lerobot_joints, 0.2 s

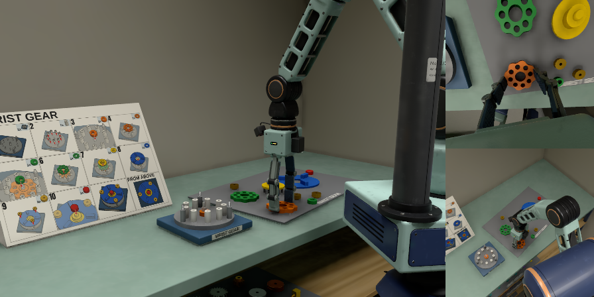R joints -23 30 8 120 -9 30 -10, 390 206 36, 1 -1 -100, 75 -67 1, 71. Torso joints 381. Base. Camera -691 492 386, 97 -12 -19, -12 -99 0
{"j1.pos": -23.0, "j2.pos": 30.4, "j3.pos": 8.4, "j4.pos": 119.8, "j5.pos": -9.4, "j6.pos": 30.5, "j7.pos": -9.9, "grip.pos": 51, "t1.pos": 381.4, "forward.pos": 0.0, "left.pos": 0.0, "turn_left.pos": 0.0}

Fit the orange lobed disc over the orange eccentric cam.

{"j1.pos": -22.1, "j2.pos": 30.9, "j3.pos": 8.9, "j4.pos": 119.9, "j5.pos": -8.9, "j6.pos": 29.8, "j7.pos": -10.7, "grip.pos": 49, "t1.pos": 380.9, "forward.pos": -0.2, "left.pos": 0.0, "turn_left.pos": 0.0}
